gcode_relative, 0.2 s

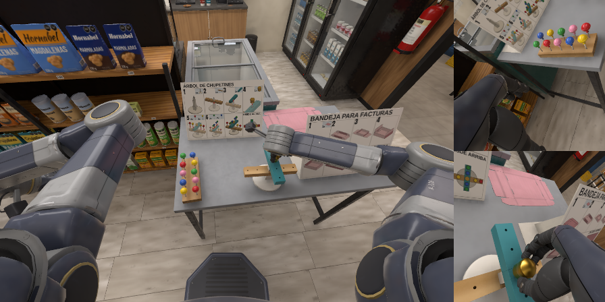R 486 -191 998, 0 1 -100, 78 -63 0, 24, tips 14 28 124, 24 67 125, 5 65 126, -10 43 56, -22 42 51. L 335 438 1023, -1 0 -100, -84 55 1, 96, tips 15 12 123, 21 -106 124, 4 -106 125, -13 -107 122, -28 -104 102. Base. Head 0 52. Camera 109 -1 1521, 61 0 -79, 0 -100 0

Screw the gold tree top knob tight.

T1 G91 G1 X0.0 Y0.0 Z0.0 A-0.2 B0.1 C0.5 S8.9
T1 M100 (thumb) -2.8 -13.9 4.5
T1 M100 (index) 1.2 6.7 2.4
T1 M100 (middle) -0.2 6.3 3.1
T2 G91 G1 X-0.2 Y-0.3 Z0.2
